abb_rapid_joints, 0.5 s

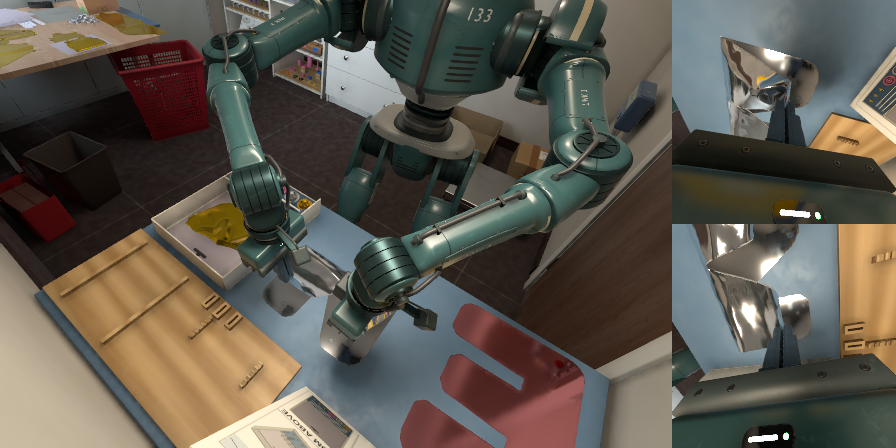R joints 78 20 -91 67 -90 77 -34, 542 -79 856, -6 15 -99, 98 -16 -9, 2. L joints 82 12 -99 53 102 -76 -61, 563 67 853, -12 -15 -98, 98 -17 -9, 2. Torso joints 395. Base. Camera 820 120 1371, -63 -25 -74, -45 89 8
T_ROB_R: MoveAbsJ [78.2,20.0,-90.7,67.1,-89.7,77.5,-34.1], vmax, fine, tool0;
T_ROB_R: g_MoveTo 1.7;
T_ROB_L: MoveAbsJ [82.4,12.0,-99.5,52.7,101.9,-76.5,-61.0], vmax, fine, tool0;
T_ROB_L: g_MoveTo 1.7;
Set_torso [394.9];
Set_base [0.0,0.0,0.0];

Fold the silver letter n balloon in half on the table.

T_ROB_R: MoveAbsJ [77.7,19.0,-90.8,64.7,-89.7,77.0,-35.5], vmax, fine, tool0;
T_ROB_R: g_MoveTo 27.7;
T_ROB_L: MoveAbsJ [81.4,10.5,-99.3,49.3,101.8,-76.4,-62.8], vmax, fine, tool0;
T_ROB_L: g_MoveTo 27.7;
